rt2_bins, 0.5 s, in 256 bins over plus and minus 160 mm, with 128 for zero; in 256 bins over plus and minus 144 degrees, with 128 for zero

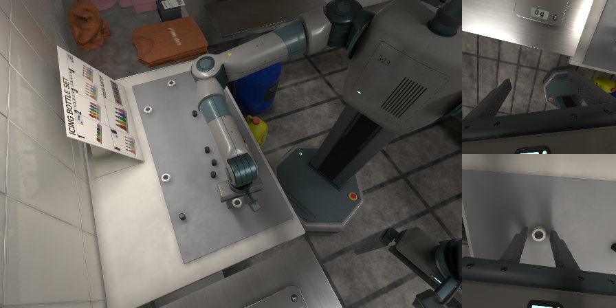R 605 -124 32, 0 0 -100, 90 -43 0, 50. L 551 263 296, 0 0 -100, 0 -100 0, 128. Base. Camera 826 55 876, -35 -35 -87, -73 69 2

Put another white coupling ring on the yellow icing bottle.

0 128 128 125 128 128 128 155 128 128 128 128 128 128 0 128 128 128
